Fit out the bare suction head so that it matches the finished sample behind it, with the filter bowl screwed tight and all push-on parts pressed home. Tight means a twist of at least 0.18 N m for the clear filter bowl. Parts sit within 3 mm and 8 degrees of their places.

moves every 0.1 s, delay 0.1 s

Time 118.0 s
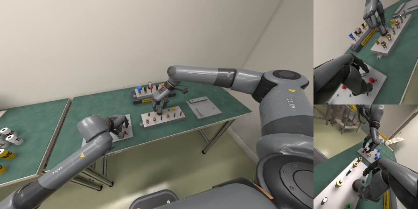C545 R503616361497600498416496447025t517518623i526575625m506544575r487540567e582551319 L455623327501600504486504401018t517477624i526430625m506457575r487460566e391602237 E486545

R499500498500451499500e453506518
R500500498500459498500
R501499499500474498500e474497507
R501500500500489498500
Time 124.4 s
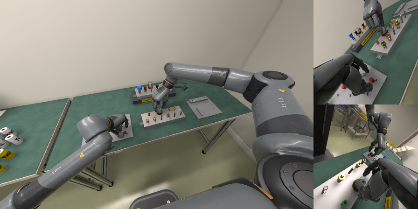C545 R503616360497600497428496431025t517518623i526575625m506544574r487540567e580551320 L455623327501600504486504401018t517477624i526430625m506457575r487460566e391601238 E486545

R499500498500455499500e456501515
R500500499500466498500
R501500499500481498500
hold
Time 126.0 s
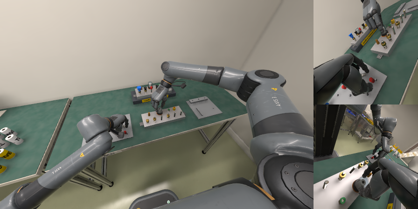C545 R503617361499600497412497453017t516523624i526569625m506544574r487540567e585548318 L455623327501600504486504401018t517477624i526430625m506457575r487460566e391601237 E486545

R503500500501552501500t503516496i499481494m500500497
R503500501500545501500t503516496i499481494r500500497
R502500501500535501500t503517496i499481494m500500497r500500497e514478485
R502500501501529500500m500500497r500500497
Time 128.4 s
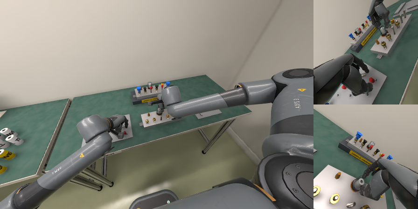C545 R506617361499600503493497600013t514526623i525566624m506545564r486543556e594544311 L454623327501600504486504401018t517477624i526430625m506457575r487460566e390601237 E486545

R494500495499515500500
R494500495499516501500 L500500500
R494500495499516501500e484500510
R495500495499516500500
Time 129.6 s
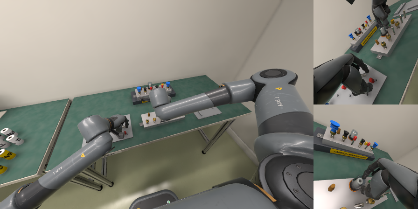C545 R508618360501600504537496593008t515530622i525563624m506545564r486543556e585547318 L455624327501600504486504401018t517477624i526430625m506457575r487460566e390602237 E486545

hold
R498500500500500500500
hold
R498500499t505515496i498482494
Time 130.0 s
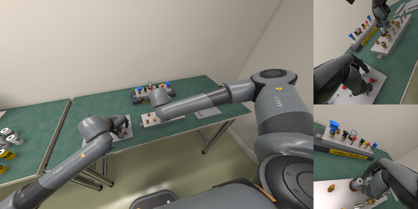C545 R508618360501600505537495593006t513531622i525561624m506545564r486543556e585547317 L455624327501600504486504401018t517477624i526430625m506457575r487460566e391602237 E486545

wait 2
R499500500500500500500
hold
Rt506516496i499482493
hold
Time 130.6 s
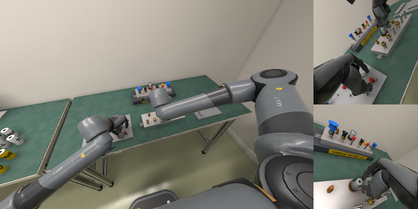C545 R509617360501600505538495592005t513531622i525560625m506545564r486543556e586547317 L455624327501600504486504401018t517477624i526430625m506457575r487460566e391602237 E486545

R497500499499498500500t506514496i499484494 L500502500t500495500i500504500
R494500498499495500500t505504499i500495498m500499504r500499503 L499507500i500505500
R493500498499494501500t504491501i501510500m500499509r500497507 L498511500t500495500
R493500498t503484501i501516500m500500508r500499506 L498511500t500496500i500505500
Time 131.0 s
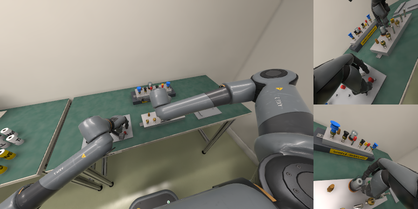C545 R508617360501600505534495594007t513530622i525563625m506544567r487541559e586547317 L454626327501600504486504401011t517473624i525434625m506457575r487460566e391602236 E486545

Rt504483501i502516500m500500506r500499506 L498507500t500496500i500505500
R496499499499499500500t503486500i501512500m500500504r500500505 L498503500t500496500i500505500
R502496501499497500500t501495500i500504500 Lt500495500i500505500
R513488503500493500500t501500500i500499500 L501500500t500495500i500505500
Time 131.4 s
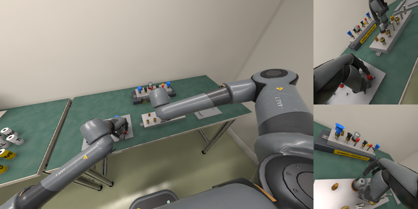C545 R507617360500600504531496595032t517513623i526579625m506544574r487540566e587547317 L454628327501600504485504401004t517468624i525440625m506457575r487460566e392602235 E486545

R522483504500488500500t500502500i500498500 L501498500t500495500i500505500
R528485506500484500500 L501493500t500499499i500502499
R531489508500482500500 L505486501500501500500t500495498i499505498m500500498r500500499
R532491508499481500500 L516479506500503500500t501492497i499508496m500500497r500500497
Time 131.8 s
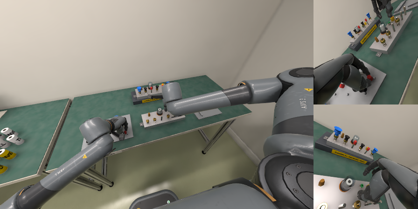C545 R518611362500600504510496599029t517515623i526577625m506544575r487540567e600541306 L455626328501600504485504401001t517467624i525442625m506457575r487460566e392602237 E486545

R532492508499482500500 L529476511500506500500
R532493508500482501500 L541478516500508500500t502492498m500500497r500500497
R533494508500481501500 L548481518500510500500t502495499i500504499m500500497r500500497
R533494508500481500500 L550484518500510500500t502497500i500503500m500500497
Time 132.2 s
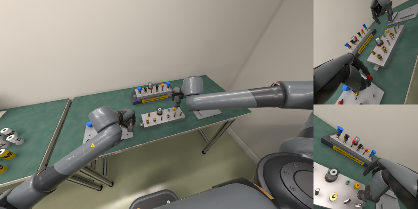C545 R532608365498600504482496598029t517515623i526577625m506544575r487540567e611536291 L471616334502600503474504403000t516465623i524443624m506456571r487460563e399602254 E486545

R533495508500482500500 L549485518500510500500t502496499i500504499m500500497r500499497
R533496508499482500500 L547486518500510500500t502495499i500506498m500500497
R534495508500481500500 L547487519500510499500t502493498m500500497r500499498
R533493508500481500500 L546492518501509499500i500507498m500500497r500499498
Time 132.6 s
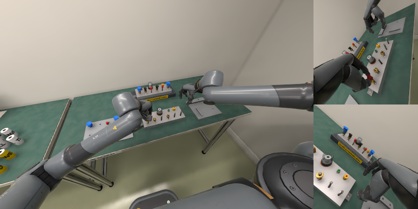C545 R546606369498600503456497590029t517515623i526577625m506544575r487540567e616532281 L492610342502600502460503408000t517466623i524443625m506456567r487459560e412599272 E486545

R533492508500482500500 L539499515501508499500t502492497r500499498
R533493507500482499500 L526507510501505500500t502491497i499508497m500499498r500499498
R532494507500481499500 L514512506i499509497m500499498
R531494507499481500500 L504508502500500499500t501493498i499508497r500499499
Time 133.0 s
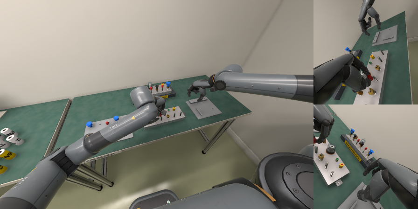C545 R560603372497600502434496575029t517515623i526577625m506544575r487540567e616530277 L504612346501600503453503412000t517465623i524443625m506456565r487458557e420597278 E486545

R530494507499481500500 Lt502496499i500505498
R531494507500480500500 L500500500t502497500i500504499m500500502r500500501
R531494507500482500500 Lm500500503r500501502
R530495508500486500500 L500500500r500501503
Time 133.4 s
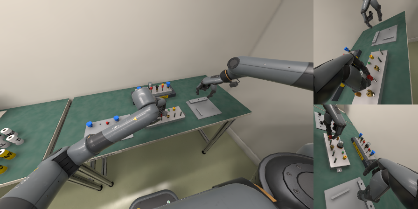C545 R574600376496600502416496554029t517515623i526577625m506544575r487540567e615531281 L505613347502600503453504412000t517466624i524442625m506456566r486457558e420598278 E486545

R524497507500490500500 Lm500500502
R512499503
hold
hold
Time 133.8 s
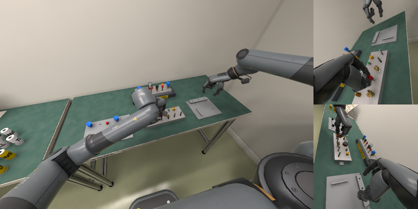C545 R580599377496600501411496546029t517515623i526577625m506544575r487540567e614532283 L505613347502600503453504412000t517466624i524442625m506456567r487458560e420598278 E486545

hold
R500500500
L501501502
L502502504
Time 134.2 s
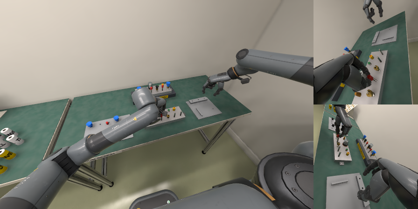C545 R580599377496600501412496546029t517515623i526577625m506544575r487540567e614532283 L505613347502600503453504412000t517466624i524442625m506456567r487458560e420598278 E486545

L502502504
L501503503
L500505501
L500504500
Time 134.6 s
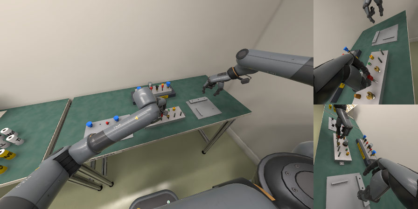C545 R580599377496600501412496546029t517515623i526577625m506544575r487540567e614532283 L505615348502600503453503412000t517466624i524442625m506456567r487458560e421598278 E486545

hold
hold
L500500500t501497499i500503499m500500501
Lt500499500i500501500m500500501
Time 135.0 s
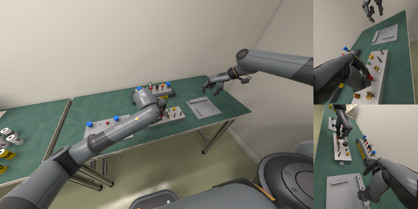C545 R580599377496600501412496546029t517515623i526577625m506544575r487540567e614532283 L505615348502600503453504412000t517466624i524442625m506456568r487458560e421598278 E486545

Lt500501500i500499500m500500499
Lt500501500i500498500m500500499
Lt500502500i500498500
Lt500503500i500497500
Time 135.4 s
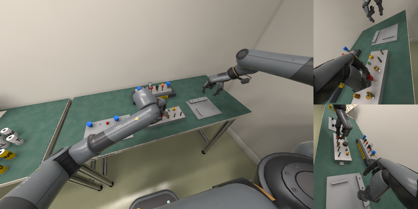C545 R580599377496600501412496546029t517515623i526577625m506544575r487540567e614532283 L505615348502600503453504412003t517467624i525441625m506456567r487458560e421598278 E486545

Lt500506500i500494500m500500502r500501502
Lt500506500i500493500m500501505r500501504
Lm500500505r500501505
Lm500500505r500501504
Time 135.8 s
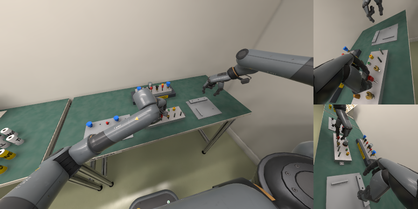C545 R580599377496600501412496546029t517515623i526577625m506544575r487540567e614532283 L505615348502600503453504412012t517473624i525434625m506456571r487459563e421598278 E486545

Lm500500503r500501503
hold
Lm500500501r500500501
Lm500500501
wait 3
L500501500
L500502500
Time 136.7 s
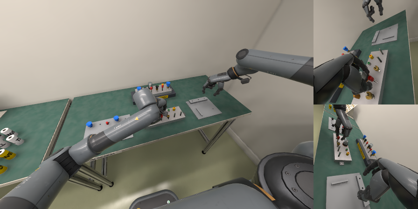C545 R580599377496600501412496546029t517515623i526577625m506544575r487540567e614532283 L505615348502600503453504412013t517474624i525433625m506456575r487460566e421598278 E486545

L500502500
L500502500
hold
hold
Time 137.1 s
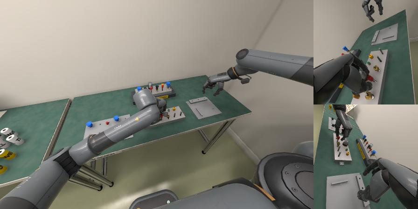C545 R580599377496600501412496546029t517515623i526577625m506544575r487540567e614532283 L505616348502600503453504412013t517474624i525433625m506456575r487460566e421598278 E486545

Lt500498500i500502500
L501499498t500494500i499506500
L502499496
L502500496t500494500i499507500
Lt500494500i499507500
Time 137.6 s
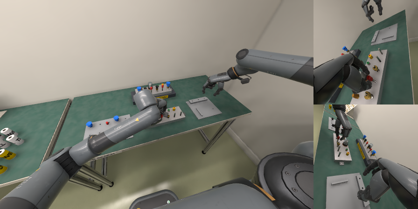C545 R580599377496600501412496546029t517515623i526577625m506544575r487540567e614532283 L506616347502600503453504412006t517469624i525438625m506456575r487460566e421599278 E486545

Lt500495500i499507500
Lt501498499i500504499
Lt501494498i499507497m500500499r500500499
Lt502490496i499510495m500500497r500500497
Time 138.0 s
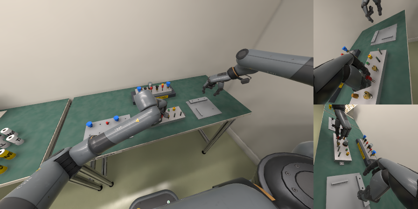C545 R580599377496600501412496546029t517515623i526577625m506544575r487540567e614532283 L506616347502600503453504412002t516467624i524442626m506456575r487460566e421599278 E486545

hold
Lt502489497i499510496m500500497r500500497
Lm500500497r500500497
Li499510497m500500497r500500497
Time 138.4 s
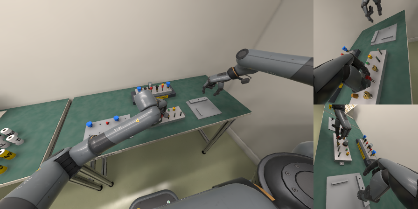C545 R580599377496600501412496546029t517515623i526577625m506544575r487540567e614532283 L506616347502600503453504412000t515466623i524443625m506456571r487460563e421599278 E486545

Lt503488497i499512496m500500497r500500497
L500502500t504482494i498518492m500500497r500500497
L500504500t504480493i498520491m500500497e497499500
Re498496501 L500506499t505480493m500500497r500499498
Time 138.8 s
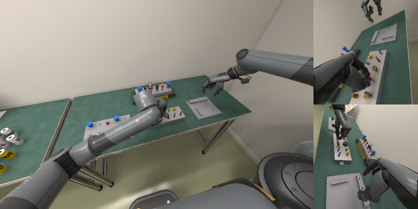C545 R580599377496600501412496546029t517515623i526577625m506544575r487540567e614532283 L506616347503600503453504412000t515466623i524443625m506456568r487460559e421598278 E486545

L499507500m500500497r500499498
L499509500
L499507500
L499504500t507481493m500499499r500499499
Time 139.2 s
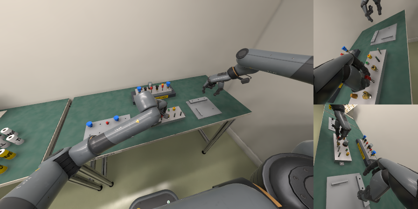C545 R580599377496600501412496547029t517515623i526577625m506544575r487540567e614530284 L506617347503600503453504412000t514464623i524444625m506456564r487459557e421599278 E486545

L499501501
L499499501
hold
hold
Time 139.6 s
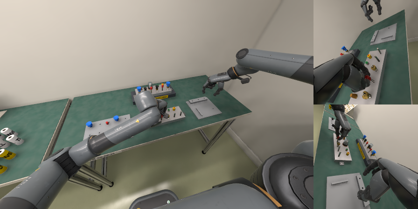C545 R580599377496600501412496546029t517515623i526577625m506544575r487540567e614530284 L506617347503600503453504412000t514465623i524443625m506455564r487458556e421598278 E486545

R500499500 L500500501500498500500t507483494i499518492r500499500
L499500501500496500500t503492498i499508497
Lt500499500i500499500r500501500
L500500500t500501500i500499500r500501500
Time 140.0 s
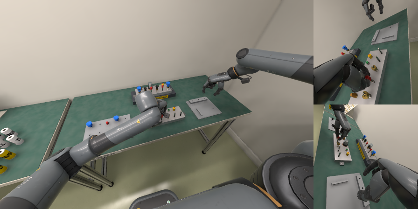C545 R580599377496600501412496546029t517515623i526577625m506544575r487540567e614530284 L506617347502600503456504410001t514466623i524443625m506455564r486457556e421599278 E486545

L500499500t500501500i500498500
L499497500t500502500i500498500
L493487498500505500500t500503500i500496500
L486478495500510500500t502510500i501490500m500501505r500501504
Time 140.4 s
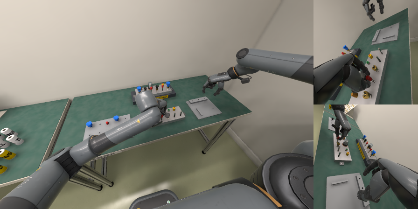C545 R580599377496600501412496547029t517515623i526577625m506544575r487540567e614530283 L505614347502600503454504411005t514468623i525438625m506455564r487458556e420598278 E486545

L476481491500514500500t502512500i501485499m500500506r500501505
L469490488500517500500t502510500i501489500m500500506r500501505
L465498487500518500500t501505500i500495500m500500506r500501506
L463502487500518500500t501502500m500501505r500501505
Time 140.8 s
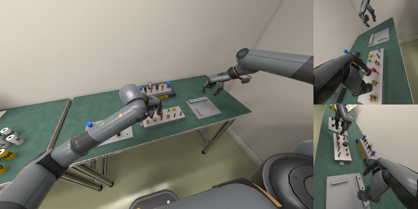C545 R580599377496600501412496546029t517515623i526577625m506544575r487540567e614530284 L493609342503600503434504425022t516479623i526426625m506456571r487460562e408595273 E486545

L464506487499518500500m500501504r500500504
L465507487499518500500m500500502
L464507487499518500500
L464507486499519500500r500500501
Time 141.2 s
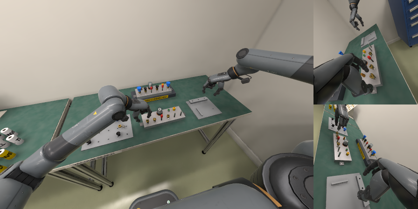C545 R580599377496600501412496546029t517515623i526577625m506544575r487540567e614530283 L478612337503600502417504445022t517480623i526427625m506456574r487460566e396593263 E486545

L464507487499519500500
L464507487499518500500
L463508487499518500500
L463509487499518500500
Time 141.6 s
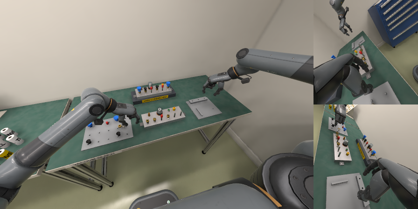C545 R580599377496600501412496546029t517515623i526577625m506544575r487540567e614530283 L462615331504600501405504469022t517480623i526427625m506456575r487460567e388590254 E486545

L463508487499518500500
L465510488499517500500
L475516491499513500500
L486520494499509501500
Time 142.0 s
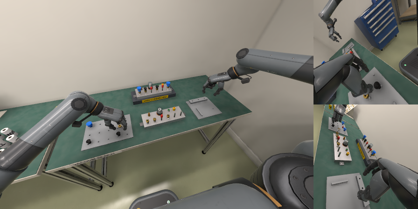C545 R580599377496600501412496546029t517515623i526577625m506544575r487540567e614530284 L449619326505600500400505493022t517480623i526427625m506456575r487460567e385588249 E486545

L494514497
hold
L500501500500500500500
hold
hold
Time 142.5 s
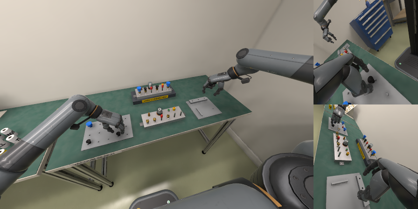C545 R580599377496600501412496546029t517515623i526577625m506544575r487540567e614530284 L447623325504600499400504497022t517480623i526427625m506456575r487460567e385588248 E486545

L501504500t500497500i500503500
L501509500t500495500i499505500
L500511500
L500509500t500496500i499505500
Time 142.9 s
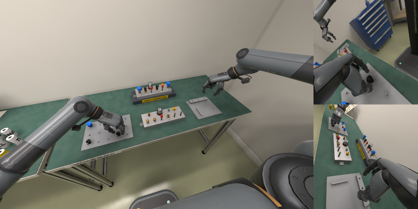C545 R580599377496600501412496546029t517515623i526577625m506544575r487540567e614530283 L448626325504600499400504497016t517476623i526431625m506456575r487460567e385589248 E486545

L501507500t500496500i499505500
L501505501i499505500
Lt500496500i499506500
Lt500496500i499506500
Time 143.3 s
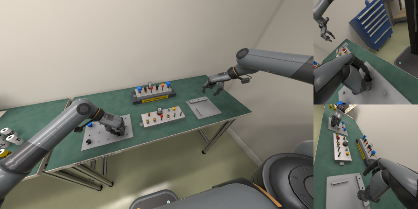C545 R580599377496600501412496546029t517515623i526577625m506544575r487540567e614530283 L448628325504600499400504497010t517473624i525437625m506456575r487460567e386590248 E486545

Lt500496500i499506500
Lt500496500i499506500
Lt501500500i500503500
Lt501496499i500505498r500500499
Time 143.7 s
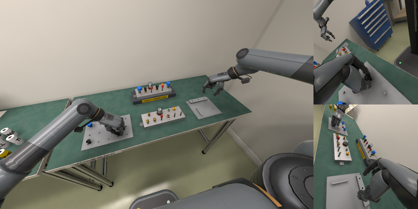C545 R580599377496600501412496546029t517515623i526577625m506544575r487540567e614530283 L448628325504600499400504497005t516470624i524442626m506456575r487460567e386590248 E486545

L499495500t501492497i499508496m500500497r500500497
L501489501t501490497i500508496
L508483503500495500500t501490497i499508497m500500497r500500497
L516481505500490500500m500500497r500500497
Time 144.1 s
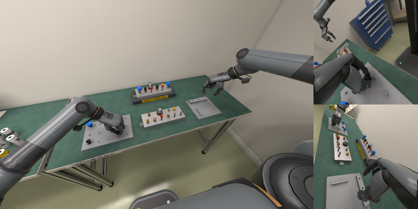C545 R580599377496600501412496546029t517515623i526577625m506544575r487540567e614530283 L449624326504600499400504494002t516468623i524443624m506456572r487460564e386589249 E486545

L522484507500486500500t502492498m500500497r500500497
L526487509500483500500i499509497m500500497r500500497
L526489510500482500500
L526491510500482499500m500500497r500500497
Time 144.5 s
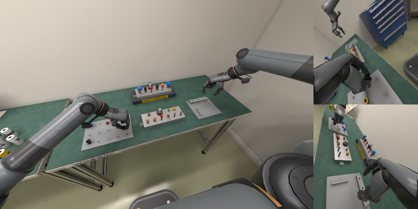C545 R580599377496600501412496546029t517515623i526577625m506544575r487540567e614530283 L459618330503600500404503471002t516468623i524443625m506456568r487460560e387590252 E486545

L526492510501483499500
L526492510501483500500
L527492510500482500500m500500497r500499498
L527493509500482500500
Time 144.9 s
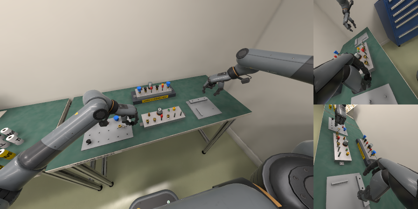C545 R580599377496600501412496546029t517515623i526577625m506544575r487540567e614530284 L471615334504600500415503447002t516468623i524443625m506456566r487460558e392592257 E486545

L527493509501482500500
L527494509501482500500m500499499r500498499
L527494510500482500500
L527494510500482500500
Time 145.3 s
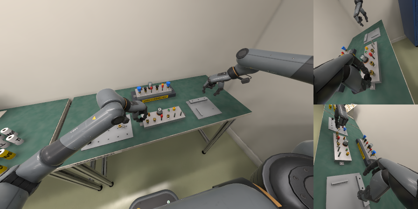C545 R580599377496600501412496546029t517515623i526577625m506544575r487540567e614530284 L482612339503600501432503426002t516468623i524444625m506455563r486457556e400595265 E486545

L528493510501483500500
L527495509501484500500
L523502508500488500500
L516508506500493500500
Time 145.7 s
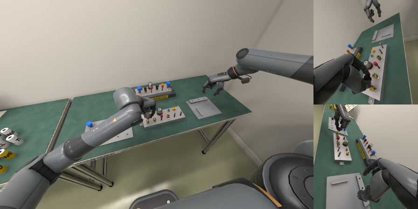C545 R580599377496600501412496547029t517515623i526577625m506544575r487540567e614530283 L493611343503600502451503413002t516468623i524444625m506455563r486457556e410597273 E486545

L508507503
hold
hold
hold
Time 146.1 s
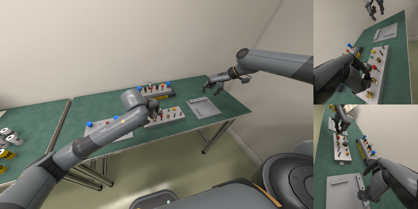C545 R580599377496600501412496546029t517515623i526577625m506544575r487540567e614530283 L495612344503600502453503412003t516468623i524444625m506455563r486457556e412598273 E486545

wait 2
L500502500501500499500
L501503501502500498500
L501504502502500497500
L501505502502500497500
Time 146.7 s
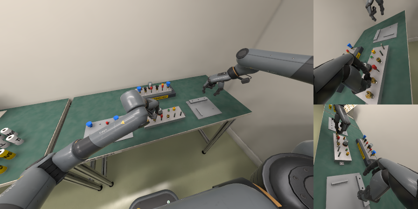C545 R580599377496600501412496546029t517515623i526577625m506544575r487540567e614530283 L496613344505600504453506412002t516468623i524444625m506455563r486457556e412599272 E486545

L501505501
L500505500
L500505500
hold
